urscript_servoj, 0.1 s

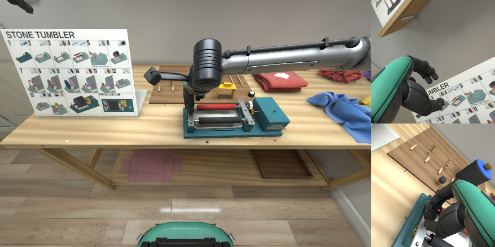R joints 122 32 -102 116 64 -74 85, 523 -13 81, 1 1 -100, 100 8 1, 16, tips 13 26 124, 23 56 125, 7 58 126, -9 41 57, -21 41 52. L joints 146 76 -95 114 64 -73 49, 574 335 353, 48 9 -87, -86 -15 -49, 38, tips 15 -20 125, 24 -73 125, 6 -73 125, -10 -40 66, -21 -39 59. Torso joints 143. Base. Head 0 34. Camera 201 0 374, 65 0 -76, 0 -100 0
servoj([2.1364, 0.5649, -1.7877, 2.0193, 1.1120, -1.3000, 1.4806]) # right
rq_move(212) # right
set_thumb([0.013, 0.026, 0.124]) # right
set_index([0.023, 0.056, 0.125]) # right
set_middle([0.007, 0.058, 0.126]) # right
set_ring([-0.009, 0.041, 0.057]) # right
set_little([-0.021, 0.041, 0.052]) # right
servoj([2.5554, 1.3194, -1.6625, 1.9909, 1.1148, -1.2717, 0.8566]) # left
rq_move(154) # left
set_thumb([0.015, -0.020, 0.125]) # left
set_index([0.024, -0.073, 0.125]) # left
set_middle([0.006, -0.073, 0.125]) # left
set_ring([-0.010, -0.040, 0.066]) # left
set_little([-0.021, -0.039, 0.059]) # left
set_torso([0.143])
set_base([0.000, 0.000, 0.0000])
set_head([0.0015, 0.5997])

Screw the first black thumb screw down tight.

servoj([2.1442, 0.4422, -1.7894, 1.9513, 1.1526, -1.4974, 1.7707]) # right
rq_move(253) # right
set_thumb([0.019, 0.050, 0.116]) # right
set_index([0.022, 0.044, 0.121]) # right
set_middle([0.006, 0.044, 0.120]) # right
set_ring([-0.010, 0.042, 0.056]) # right
servoj([2.5555, 1.3232, -1.6623, 1.9905, 1.1161, -1.2697, 0.8537]) # left
set_middle([0.006, -0.074, 0.125]) # left
set_base([0.000, 0.000, 0.0003])
